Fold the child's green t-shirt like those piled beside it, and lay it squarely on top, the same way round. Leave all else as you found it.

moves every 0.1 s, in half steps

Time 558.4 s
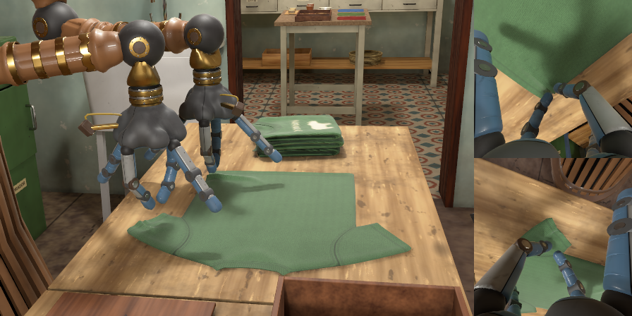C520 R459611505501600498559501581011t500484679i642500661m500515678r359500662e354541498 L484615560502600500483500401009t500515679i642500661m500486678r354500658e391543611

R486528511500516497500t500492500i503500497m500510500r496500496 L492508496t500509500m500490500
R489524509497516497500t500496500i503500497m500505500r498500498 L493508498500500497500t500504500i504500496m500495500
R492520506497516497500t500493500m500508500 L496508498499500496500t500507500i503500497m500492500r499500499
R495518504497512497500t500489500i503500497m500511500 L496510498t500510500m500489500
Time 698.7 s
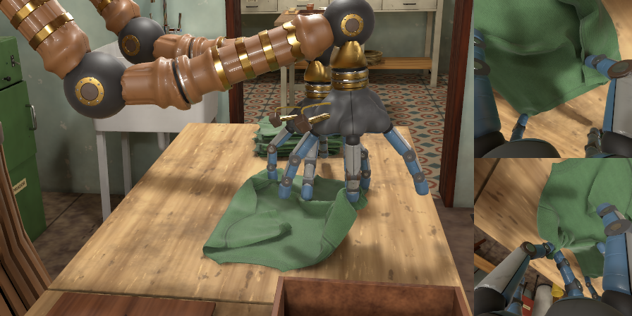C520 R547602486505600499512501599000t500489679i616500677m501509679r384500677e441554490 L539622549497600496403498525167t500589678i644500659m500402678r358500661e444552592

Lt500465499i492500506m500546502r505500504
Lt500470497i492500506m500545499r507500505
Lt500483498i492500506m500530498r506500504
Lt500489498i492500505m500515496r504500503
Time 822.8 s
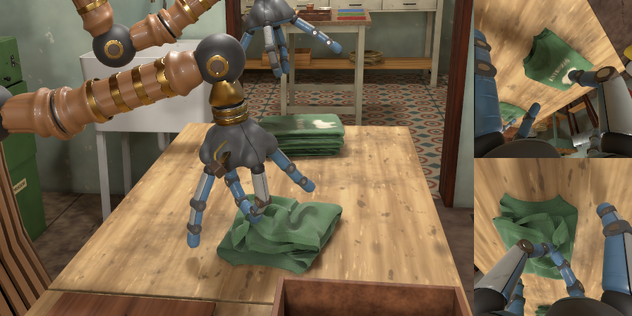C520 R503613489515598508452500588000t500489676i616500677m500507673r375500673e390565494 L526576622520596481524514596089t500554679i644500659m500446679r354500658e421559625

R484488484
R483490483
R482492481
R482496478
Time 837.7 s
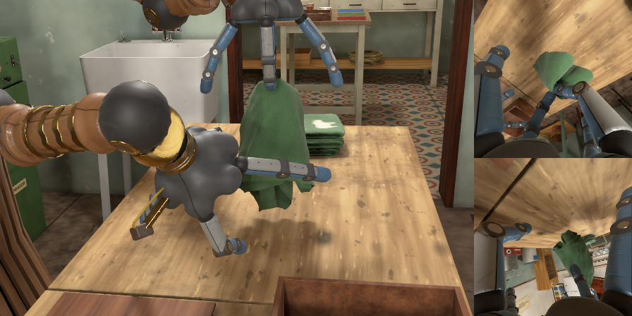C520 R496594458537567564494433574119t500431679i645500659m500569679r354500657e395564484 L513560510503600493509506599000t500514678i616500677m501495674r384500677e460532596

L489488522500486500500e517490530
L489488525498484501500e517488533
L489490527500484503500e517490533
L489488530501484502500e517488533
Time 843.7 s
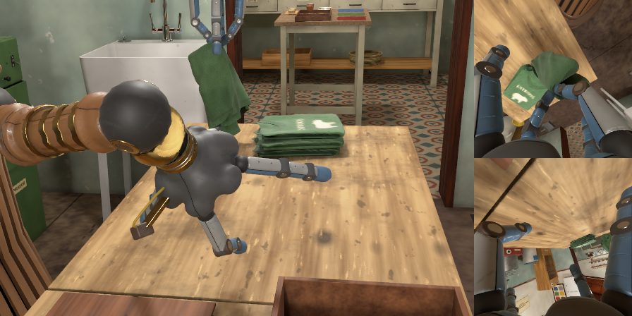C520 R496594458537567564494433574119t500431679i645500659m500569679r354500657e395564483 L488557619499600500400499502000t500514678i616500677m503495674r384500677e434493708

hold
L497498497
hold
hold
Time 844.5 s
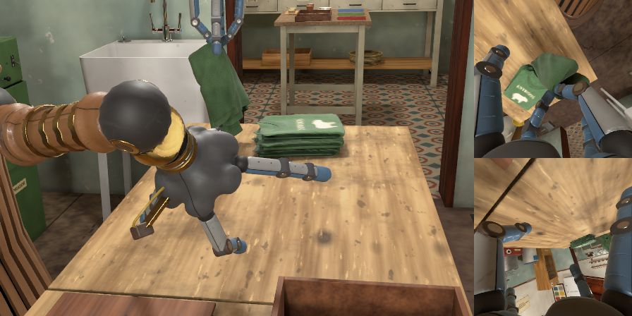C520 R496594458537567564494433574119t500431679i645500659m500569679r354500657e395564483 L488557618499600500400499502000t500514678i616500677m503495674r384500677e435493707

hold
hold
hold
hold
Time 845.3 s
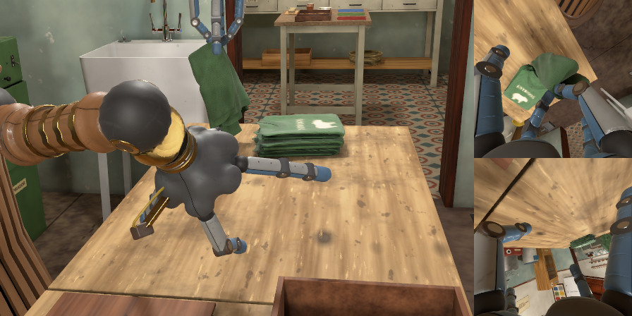C520 R496594458537567564494433574119t500431679i645500659m500569679r354500657e395564483 L488557618499600500400499502000t500514678i616500677m503495674r384500677e435493707

hold
hold
hold
hold
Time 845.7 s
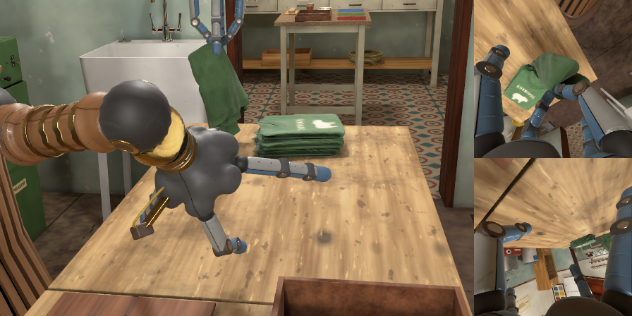C520 R496594458537567564494433574119t500431679i645500659m500569679r354500657e395564483 L488557618499600500400499502000t500514678i616500677m503495674r384500677e435493707

hold
hold
hold
hold
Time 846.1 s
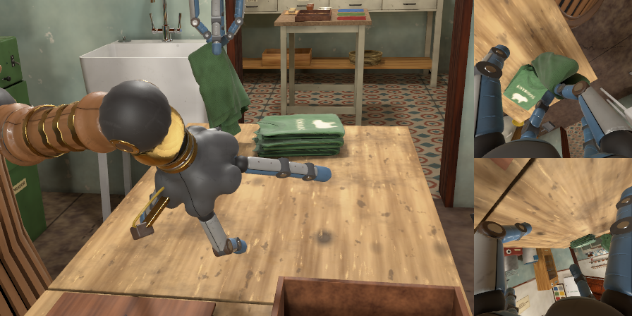C520 R496594458537567564494433574119t500431679i645500659m500569679r354500657e395564483 L488557618499600500400499502000t500514678i616500677m503495674r384500677e435493707

hold
hold
hold
hold
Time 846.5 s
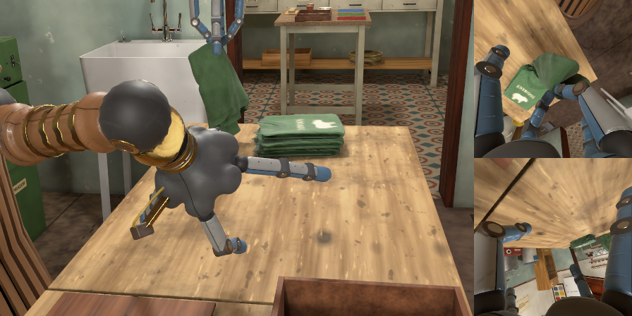C520 R496594458537567564494433574119t500431679i645500659m500569679r354500657e395564483 L488557618499600500400499502000t500514678i616500677m503495674r384500677e435493707

hold
hold
hold
hold
hold
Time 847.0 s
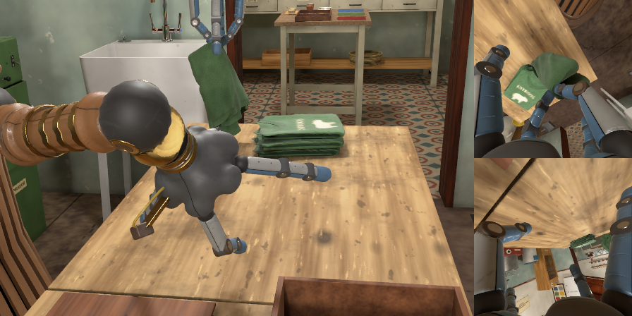C520 R496594458537567564494433574119t500431679i645500659m500569679r354500657e395564483 L488557618499600500400499502000t500514678i616500677m503495674r384500677e435493707

hold
hold
hold
L498498501500496500500
L498498501500492500500
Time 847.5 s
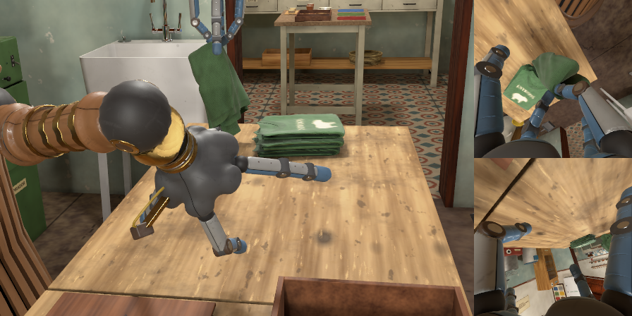C520 R496594458537567564494433574119t500431679i645500659m500569679r354500657e395564483 L488557618499600500400499501000t500514678i616500677m503495674r384500677e434493707

L498498501500490500500
L498500501500490500500
L497502500502490499500
L499502498502488499500
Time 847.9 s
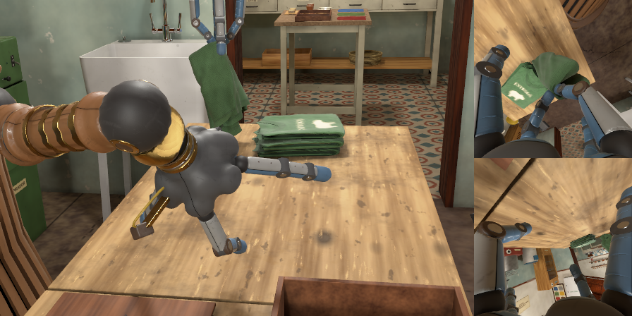C520 R496594458537567564494433574119t500431679i645500659m500569679r354500657e395564483 L488558619500600500400500493000t500514678i616500677m504495674r384500677e434494707

L500504500500486500500e502502499
L500504500500486500500
L500504500500486500500
L500506500499486498500
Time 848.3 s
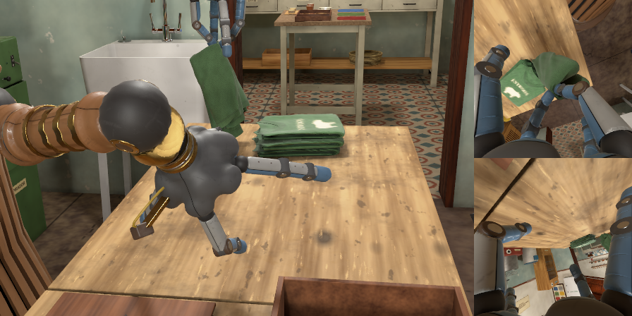C520 R496594458537567564494433574119t500431679i645500659m500569679r354500657e395564483 L489559619500600500402500483000t500514678i616500677m504495674r384500677e434496707

L498508501499486498500
L500510500500484500500
L503512500500484500500
L507514499500484500500
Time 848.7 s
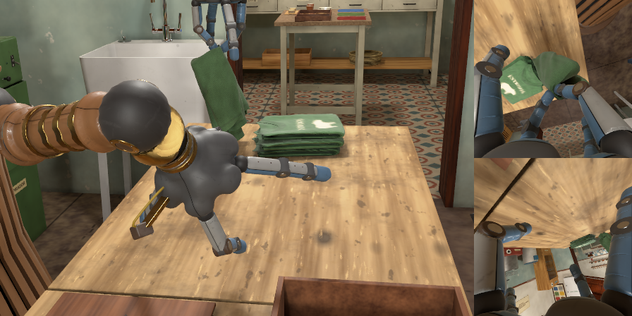C520 R496594458537567564494433574119t500431679i645500659m500569679r354500657e395564483 L489562619500600500404500471000t500514678i616500677m504495673r384500677e432499706

L509518498502484499500
L509522498502486499500
L513524500500490500500
L518524500500492500500
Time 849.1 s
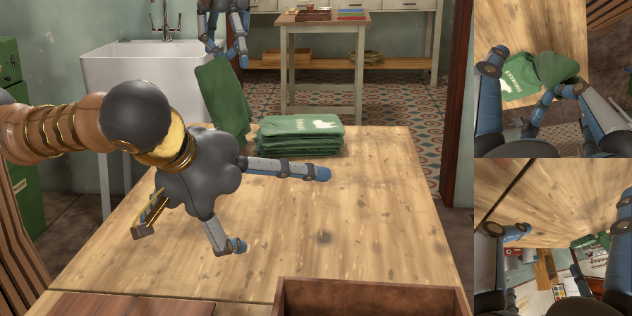C520 R496594458537567564494433574119t500431679i645500659m500569679r354500657e395564483 L492567619500600500408500461000t500514678i616500677m504495673r384500677e432502704

L526524500
L532522497e520502486
L533516496e521498488
L530508496e521498488
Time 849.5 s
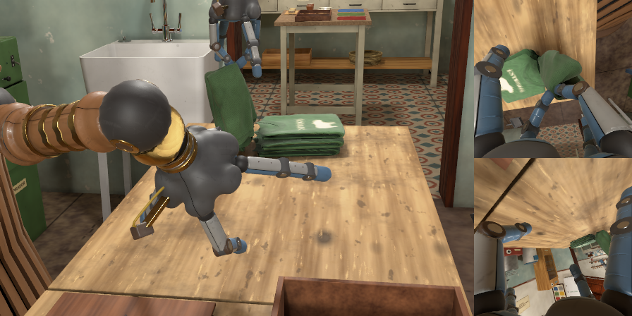C520 R496594458537567564494433574119t500431679i645500659m500569679r354500657e395564483 L499572619499600500409499459000t500514678i616500677m504495673r384500677e436503701

L529506497500502497500e520500489
L526504497e520498489
L524502498499502498500
L520500499
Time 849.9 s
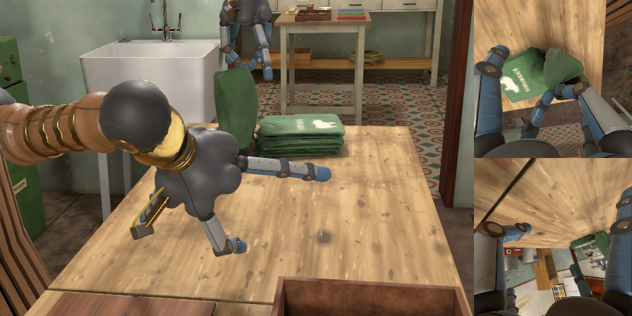C520 R496594458537567564494433574119t500431679i645500659m500569679r354500657e395564483 L506573618500600500408500461000t500514678i616500677m504495673r384500677e439503699

L510498500
hold
hold
hold
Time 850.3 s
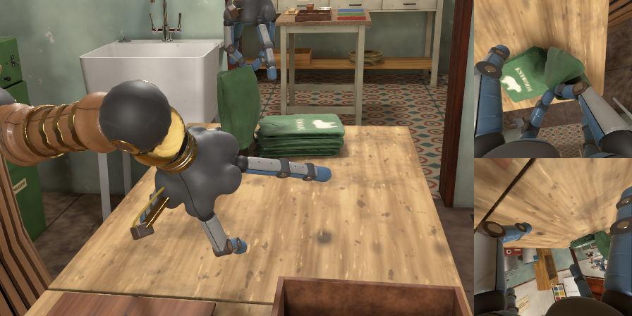C520 R496594458537567564494433574119t500431679i645500659m500569679r354500657e395564483 L507573618500600500408500461000t500514678i616500677m504495673r384500677e440503699

hold
hold
hold
L507498499
L517498499500502500500
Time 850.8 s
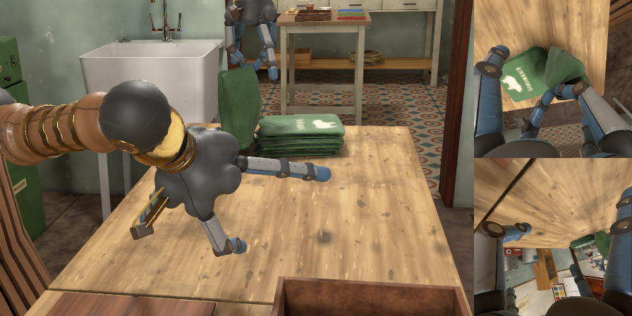C520 R496594458537567564494433574119t500431679i645500659m500569679r354500657e395564483 L509573618500600500408500461000t500514678i616500677m504495673r384500677e441503698

L523496499500504500500
L526494500500504500500
L530496499500504500500
L532498497502504499500
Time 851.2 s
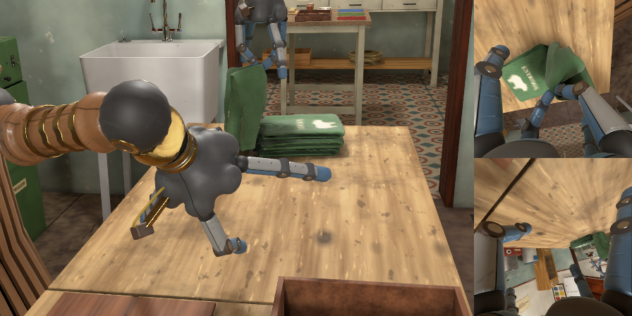C520 R496594458537567564494433574119t500431679i645500659m500569679r354500657e395564483 L515573618499600500407499464000t500514678i616500677m504495673r384500677e445502696

L533498496502504499500
L536498494500504500500e530486483
L537500495500506500500
L537504495500508500500
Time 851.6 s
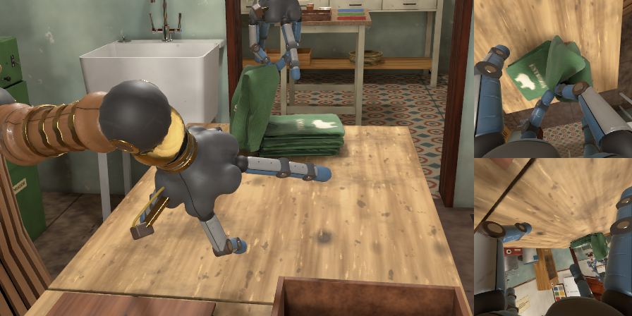C520 R496594458537567564494433574119t500431679i645500659m500569679r354500657e395564483 L524573617499600500405499468000t500514678i616500677m504495673r384500677e451499692

L537512498500506500500
L536514499500506500500
L533514496500506500500
L530512496500506500500
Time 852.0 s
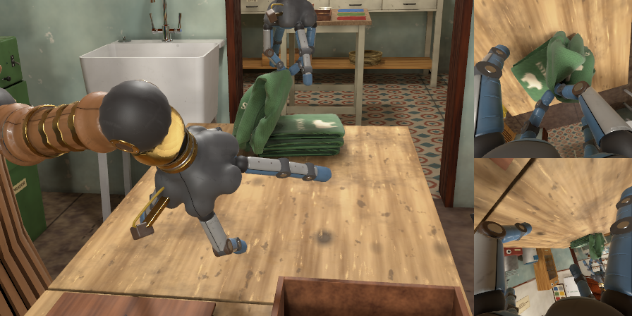C520 R496594458537567564494433574119t500431679i645500659m500569679r354500657e395564483 L532577617497600500404498473000t500514678i616500677m504495673r384500677e456499688

L529514497498506501500
L526514500498506501500e523494478
L523516499500506500500
L521514501500504500500
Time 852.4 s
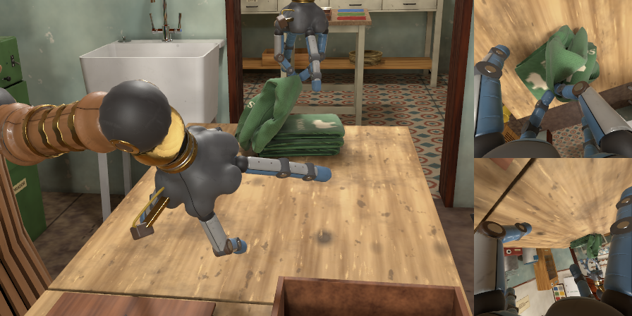C520 R496594458537567564494433574119t500431679i645500659m500569679r354500657e395564483 L537580617496600500403496477000t500514678i616500677m504495673r384500677e460498683

L518514500501504502500
L514512501501504502500
L507506502
L500500500
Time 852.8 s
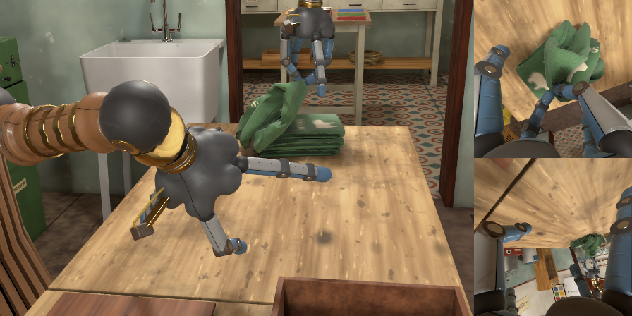C520 R496594458537567564494433574119t500431679i645500659m500569679r354500657e395564483 L541583617494600500402495479000t500514678i616500677m504495673r384500677e463499680

hold
hold
hold
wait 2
L506502501500502500500
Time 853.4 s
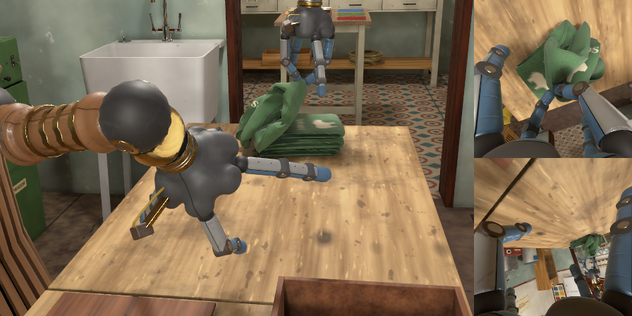C520 R496594458537567564494433574119t500431679i645500659m500569679r354500657e395564483 L541583617495600500402495479000t500514678i616500677m504495673r384500677e462499680

L513506500
L517508499500504503500
L519508498500506503500
L522512498
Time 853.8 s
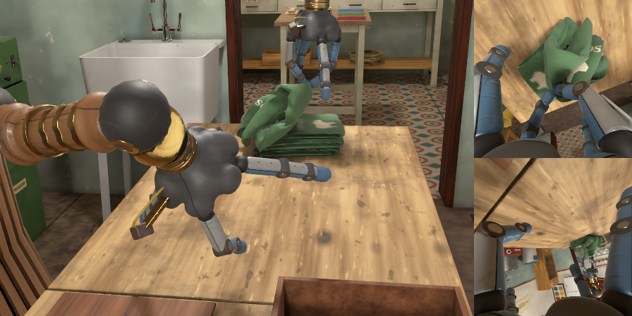C520 R496594458537567564494433574119t500431679i645500659m500569679r354500657e395564483 L545585617493600500402493482000t500514678i616500677m504495673r384500677e465499677

L523516499500504500500
L523518499500506503500
L524520501500508503500
L526524500500508503500
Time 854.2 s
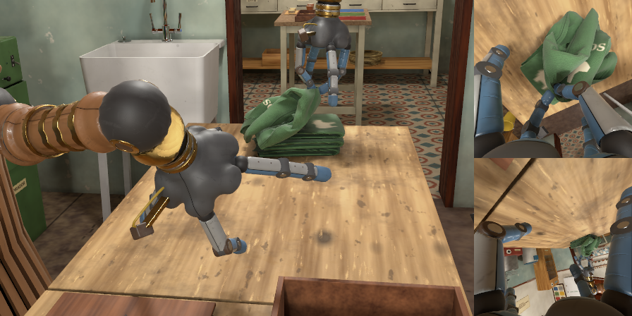C520 R496594458537567564494433574119t500431679i645500659m500569679r354500657e395564483 L550590617490600500401491486000t500514678i616500677m504495673r384500677e469499670

L526524500500508503500e527496457
L524524501500508503500e527496457
L523524502500508503500
L518522500500508503500
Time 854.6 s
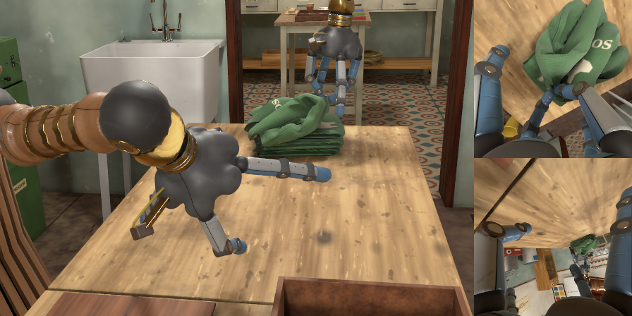C520 R496594458537567564494433574119t500431679i645500659m500569679r354500657e395564483 L556596617487599500401487493000t500514678i616500677m504495673r384500677e474499662

L517516499500508503500
L517514499500508503500
L517514499500508503500
L514514499500506503500
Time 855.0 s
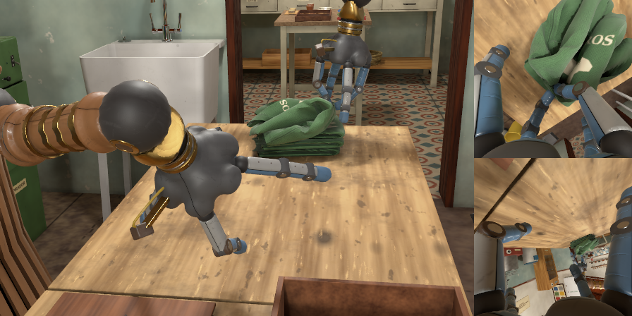C520 R496594458537567564494433574119t500431679i645500659m500569679r354500657e395564483 L560600617483599500401483499000t500514678i616500677m504495673r384500677e478499652

L510512497500506500500
L504504499500504500500
hold
hold
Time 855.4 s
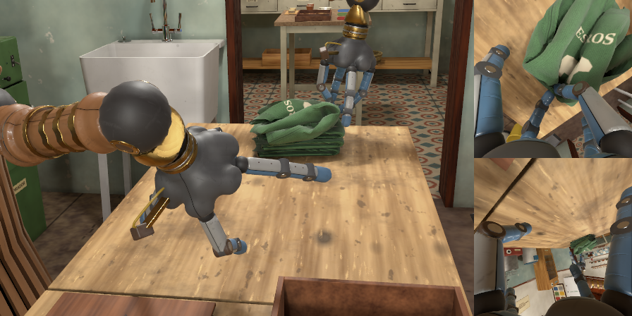C520 R496594458537567564494433574119t500431679i645500659m500569679r354500657e395564483 L562602616482598501402482502000t500514678i616500677m504495673r384500677e480499648

L497498500
hold
hold
hold
L498502501
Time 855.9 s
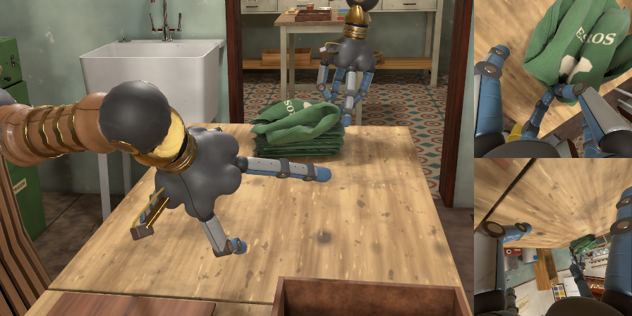C520 R496594458537567564494433574119t500431679i645500659m500569679r354500657e395564483 L562602616482598501402482502000t500514678i616500677m504495673r384500677e480499648

L501506502
L503510500
L503512500
L500510500
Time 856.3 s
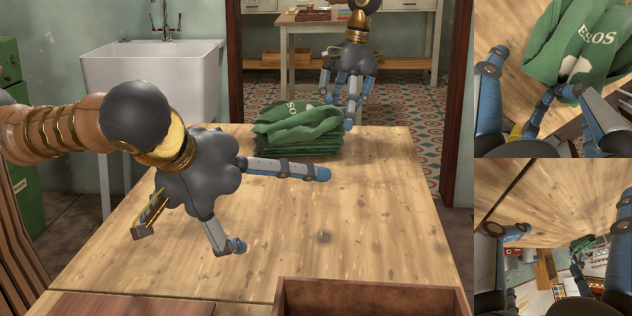C520 R496594458537567564494433574119t500431679i645500659m500569679r354500657e395564483 L564605616482598501402482502000t500514678i616500677m504495673r384500677e481500644

L498508501m496525481
L503504503500500497500t500482489i508500496m496517488r492500496
L507500502499500496500t500494496i517500491m496501499r480500489
L511496501501500494500t500508500i525500485m496484505r478500487
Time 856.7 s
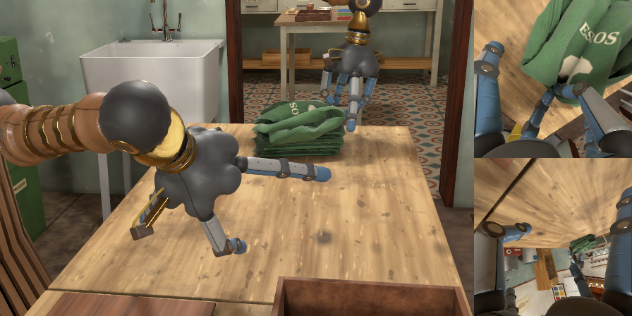C520 R496594458537567564494433574119t500431679i645500659m500569679r354500657e395564483 L565605617484599500401484502001t500514678i628500671m503494674r371500670e481500643

L511492501501500494500t500503500i517500489m496487505r481500487
L508484501499500493500t500509501i514500489m497482505r487500490
L504474502500500490500t500504501m499493502
L500462503500500490500t500508500m500492500e495484541
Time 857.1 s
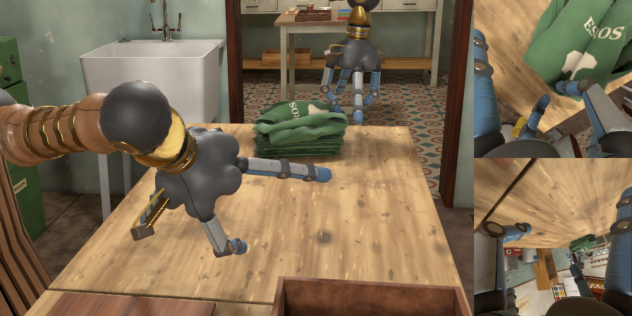C520 R496594458537567564494433574119t500431679i645500659m500569679r354500657e395564483 L568603617489599501401489502025t500522679i645500659m499477679r355500658e480499647

L495456504498500491500t500502500m501498500
L491462505498502494500t500507500m501493500
L484472506497506497500t500503500m500497500
L482474510496506498500t500507500m500493500
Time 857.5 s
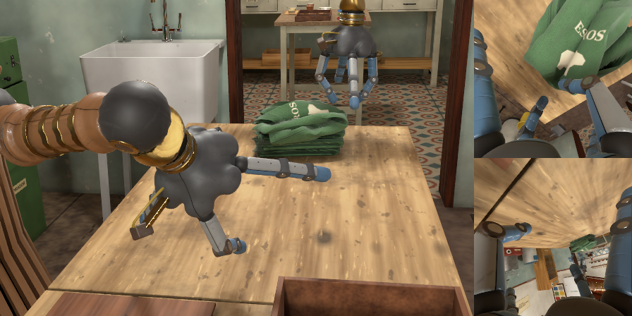C520 R496594458537567564494433574119t500431679i645500659m500569679r354500657e394564483 L566595617494600500400494504036t500528679i646500657m500472679r354500658e477497658

L482474512496506498500
L488482507
L494492502
hold
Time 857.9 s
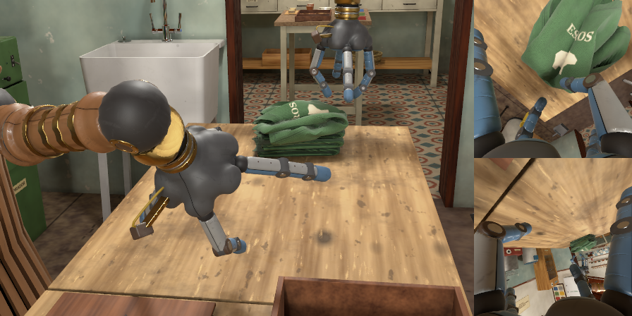C520 R496594458537567564494433574119t500431679i645500659m500569679r354500657e395564483 L564591619495600498400495507046t500533679i646500657m500467679r354500658e475496663

hold
R495494512501504502500t500501500m500499500 L493492504499504498500t500501500m500499500
R493490526501506504500i501500499 L486484509497506497500m500498500
R491488533501508504500t500504499i500500499m500494499r502500502 L485480513496508498500t500501500
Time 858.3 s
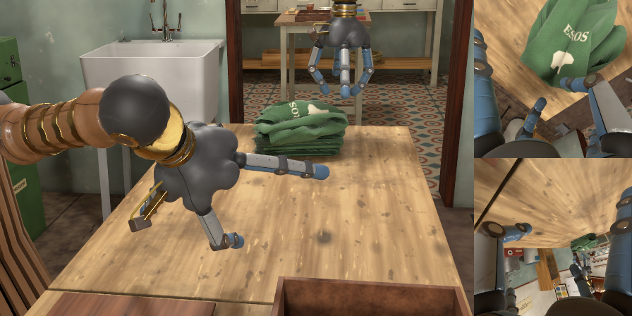C520 R496593462538568563498432574118t500431679i645500659m500569679r354500657e392564485 L563589620496600497401497510048t500534679i646500657m500466679r354500658e473496666

R492486535501508504500t500502500i501500499m500498500r500500501 L486480514496508498500t500502500m500498500
R492486538499508506500t500504500m500494500r501500501 L487480513496508498500
R492486540499510506500t500509499i499500501m500488499r506500505 L485478510496508498500t500502500
R490486542502512506500t500502500i503500497m500497500r500500499 L485478510495508497500m500499500
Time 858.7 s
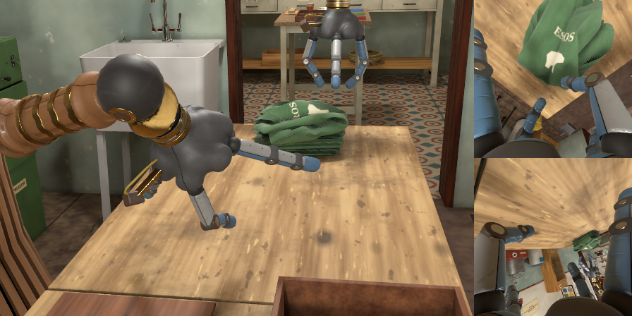C520 R494590470539570560507433574101t500439678i642500661m500559678r360500663e386565489 L560585623498600494401499516051t500536679i646500657m500465679r354500658e470496672

R493484545502510506500t500500501r496500496 L485478513495510497500t500501500m500498500e486494524
R492486550502510509500t500498501i504500496r491500492 L481482515496512498500e488492523
R491488552502512509500t500501500i505500496m500501500 L483486517494510499500t500501500e484498521
R491490552501512507500r495500496 L483490514493510498500m500499500e482502520
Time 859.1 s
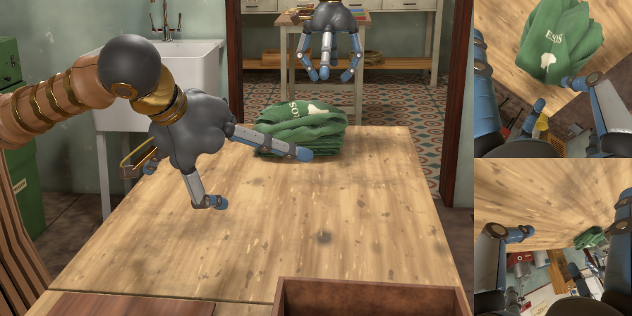C520 R493587481540572557518433572105t500438679i645500659m500562679r355500658e379566493 L557582626499600490403502524054t500537679i646500657m500463679r354500658e466495679

R491490552501512507500t500503500i503500497m500498500 L483492514495512497500t500502500m500499500
R492492553502514509500t500504499i499500500m500494499r501500500 L483494514495514497500m500499500
R492492556502514509500t500502500i499500500m500498500r500500499 L483496514496512498500m500498500
R494490559502514509500t500504499i500500501m500495499r501500500 L485496513496512498500t500501500
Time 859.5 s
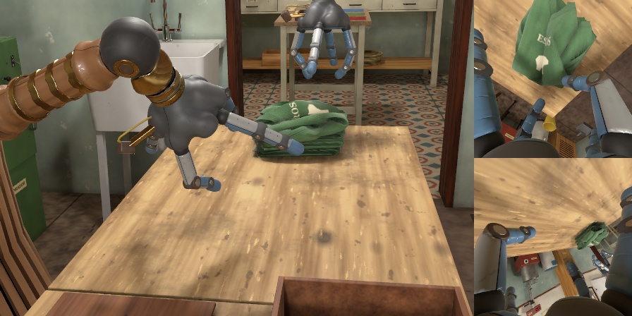C520 R492586492541574553529434569098t500441678i644500658m500558678r355500658e372566496 L554581629500599487406505533057t500539679i646500657m500462679r354500658e461495684

R494490562502514509500t500509498i497500503m500488498r503500503 L486496514495514497500t500501500
R494490562502514509500t500501500i501500500m500499500r499500500 L486496514495514497500m500499500
R492492563502514509500t500505499i497500503m500493499r501500502 L484496516495514497500t500501500m500499500
R494496562502516509500t500498502i502500498m500504502r498500498 L484496516495514497500t500501500m500499500
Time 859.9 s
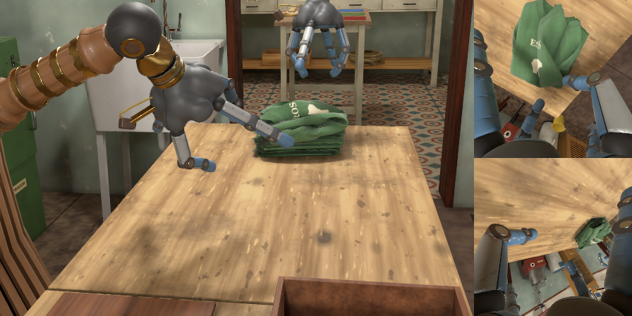C520 R491584508541577549543436564085t500447678i644500660m500551677r355500659e367565498 L551580633501598482411509544060t500540679i646500657m500460679r354500658e456497688

R496496561502516509500t500500501m500501501r499500499 L483494517496514495500t500502500m500498500
R494496562504516507500t500501500i501500499m500498500r499500499 L481494515497514497500
R492496563503516503500t500502500i501500499m500499500r497500497 L484494516496514498500
R492498563503516500500t500503499i499500501m500496499r498500498 L485496513495514497500t500501500
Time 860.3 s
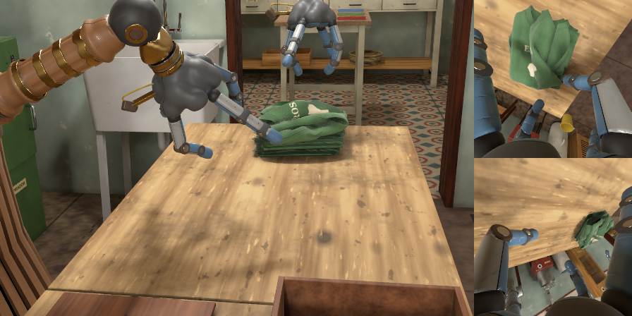C520 R490584522543578545554438557085t500448678i645500658m500552678r357500660e362565500 L548580637502598479416513553063t500541679i646500657m500459679r354500658e452497692

R491500564503516500500t500501501i501500499m500500501r497500497 L485498513495514497500t500501500m500499500e487500513
R492500563502516499500t500502500i500500501m500496500r497500497 L485498513495516497500
R493504560503516497500t500507499i494500505m500490498r501500500 L486496514495514497500t500501500m500499500
R496504558503516497500t500502500i499500500m500498500r497500497 L486496514495514497500m500499500
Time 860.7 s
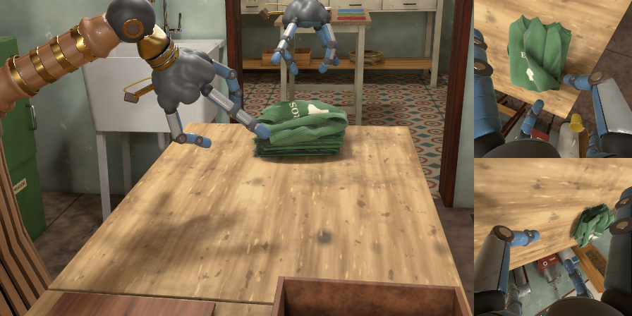C520 R489584536549577540561437548073t500452678i641500662m500545677r361500663e356564501 L545579640502597475423518561065t500543679i646500657m500458679r354500658e448498696

R496506558503516497500i502500498m500502501r495500495 L485496513496514498500t500501500m500499500
R496508558503516497500i503500497r491500492 L487496513496514498500
R497508559503516497500i506500495m500501500r494500495 L489496512495514497500
R497508557502514499500t500501500 L487496513496514495500
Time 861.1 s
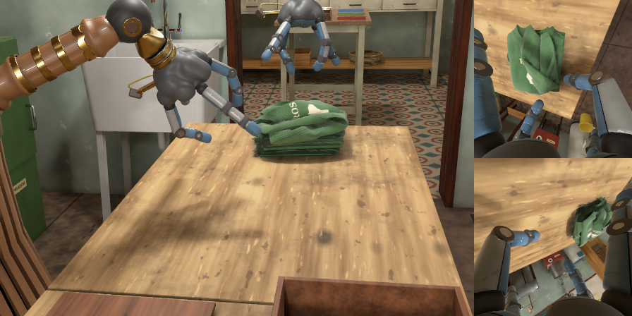C520 R489586550555576535565435539078t500451679i642500662m500548679r356500659e354563502 L542579643501596471431522569066t500543679i646500657m500457679r354500658e444499698

R497508557502514499500t500502500m500499500 L489496512497512497500t500501500m500499500
R496508558503514497500t500503499i502500498m500495499 L490496510496512498500
R496508555503514497500t500501500i501500499m500499500 L489498509496512498500
R494508552504514499500t500504499i500500499m500495499r501500500 L489498509495512497500
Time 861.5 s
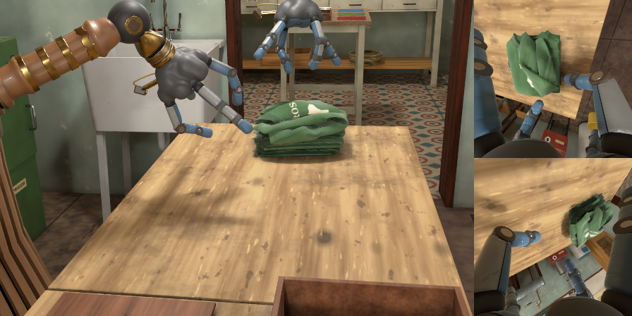C520 R489588562559575530569434531072t500453678i645500658m500545678r354500658e355564502 L540579645500595468438525575068t500544679i646500657m500456679r354500658e442499700

R491512549503514500500t500500501i501500499m500501501r500500499 L492498509495512497500
R494512546502512499500t500501500i501500500m500498500r500500499 L495498509497510497500
R497514544502512499500t500505499i495500505m500492498r504500504 L494496508497510497500e501496502
R500512541502510499500t500500501i499500500m500501500r499500500 L494496508497510497500e504494502
